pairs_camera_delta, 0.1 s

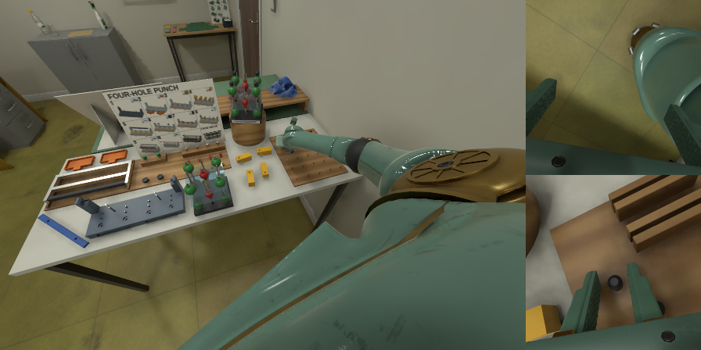R 111 -154 899, -3 -5 100, 100 -4 3, 28. L -293 611 366, 0 63 78, 79 -48 39, 110. Base. Head -38 51. Camera 1417, 0 -63 -78

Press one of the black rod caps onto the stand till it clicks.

R: position x=+0 y=+5 z=+5 rotation rx=+0.0 ry=+0.0 rz=-0.1 | L: position x=+0 y=+0 z=+0 | head pan=+0.1 tilt=+0.0
